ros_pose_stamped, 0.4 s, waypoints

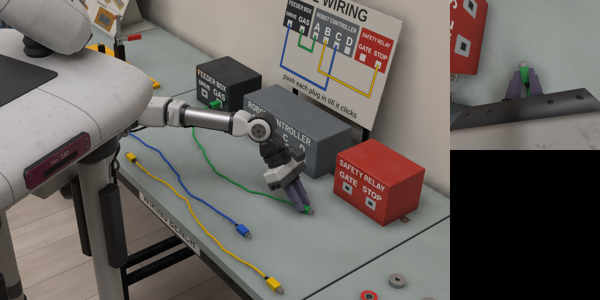R 673 -304 20, -4 -58 -82, -100 7 0, 17. Base. Camera -581 -849 1049, 72 44 -54, 53 -85 0
pose: {position: {x: 0.6726, y: -0.3039, z: 0.0203}, orientation: {x: 0.650, y: -0.697, z: 0.207, w: 0.222}}
gripper: {position: 0.0167}
base: {forward: 0.0000, left: 0.0000, turn_left: 0.000}

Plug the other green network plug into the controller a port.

pose: {position: {x: 0.6808, y: -0.2892, z: 0.0651}, orientation: {x: 0.697, y: -0.649, z: 0.222, w: 0.208}}
gripper: {position: 0.0000}
base: {forward: 0.0000, left: 0.0002, turn_left: 0.000}
